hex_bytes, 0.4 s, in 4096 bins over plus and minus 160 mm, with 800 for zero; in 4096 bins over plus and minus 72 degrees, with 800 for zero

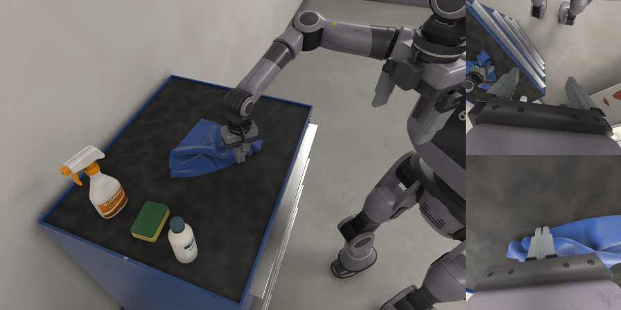R -1 711 619, -1 100 -1, -93 -1 -36, 2. L 282 367 405, 0 100 0, 39 0 -92, 94. Camera 1595, -2 75 66, 100 3 0

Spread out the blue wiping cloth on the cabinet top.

8228137AB800800800FA2800800800800800800000
